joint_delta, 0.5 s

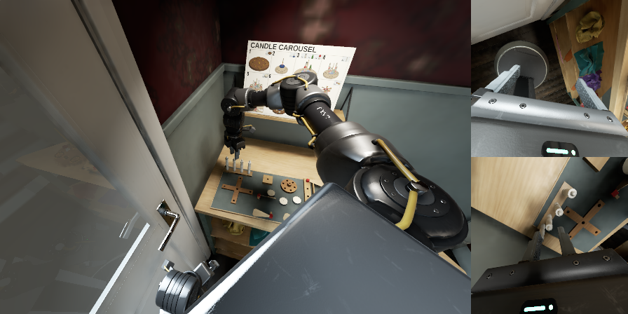R joints 87 42 -109 74 -70 3 39, 576 -406 152, 0 0 -100, -99 10 0, 32. L joints -5 5 -55 121 0 -100 60, 253 -19 60, 13 -22 -97, 7 -97 23, 110. Torso joints 905. Base. Head -38 47. Camera 113 -50 752, 54 -42 -73, -62 -79 0

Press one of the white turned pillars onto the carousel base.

R467486496465529495483500 L500500501500500500499500 B500500500
